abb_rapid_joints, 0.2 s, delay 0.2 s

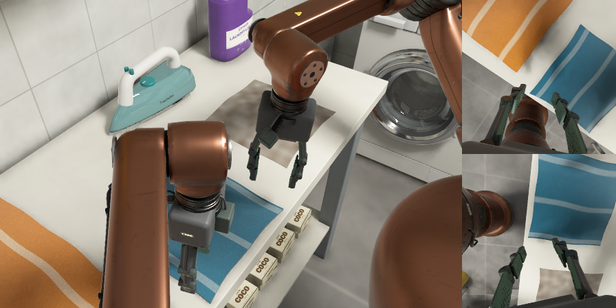R joints 153 52 -104 99 -50 81 -45, 522 0 97, 8 0 -100, 92 39 7, 66. L joints 151 88 -108 110 -61 92 69, 526 247 89, 8 1 -100, 35 -94 2, 66. Torso joints 121. Camera 245 549 727, 41 -60 -69, -82 -57 0
T_ROB_R: MoveAbsJ [153.2,52.3,-104.2,98.6,-49.9,81.1,-45.4], vmax, fine, tool0;
T_ROB_R: g_MoveTo 66.4;
T_ROB_L: MoveAbsJ [151.3,87.6,-108.0,110.3,-60.9,92.4,68.8], vmax, fine, tool0;
T_ROB_L: g_MoveTo 65.9;
Set_torso [121.4];

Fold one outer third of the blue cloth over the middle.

T_ROB_R: MoveAbsJ [153.0,48.5,-105.3,100.7,-51.3,75.6,-24.0], vmax, fine, tool0;
T_ROB_L: MoveAbsJ [151.5,86.7,-109.8,115.1,-61.5,87.0,125.8], vmax, fine, tool0;
